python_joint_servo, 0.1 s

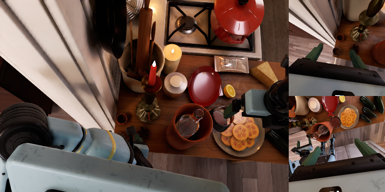R joints 157 49 -102 92 -55 115 -133, 393 -304 1342, 0 0 -100, 0 -100 0, 110. L joints 145 -6 -117 123 -92 78 118, 359 18 1052, 55 27 -79, 2 -95 -31, 85. Torso joints 481. Camera 237 -47 1923, 30 1 -95, 8 -100 2
right.servo_j([2.736, 0.858, -1.776, 1.601, -0.961, 2.011, -2.319])
right.gripper.move(0.110)
left.servo_j([2.527, -0.101, -2.034, 2.148, -1.600, 1.357, 2.056])
left.gripper.move(0.085)
torso.move(0.481)

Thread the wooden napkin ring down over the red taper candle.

right.servo_j([2.735, 0.860, -1.776, 1.604, -0.960, 2.011, -2.318])
left.servo_j([2.438, -0.061, -1.980, 2.152, -1.649, 1.462, 2.054])
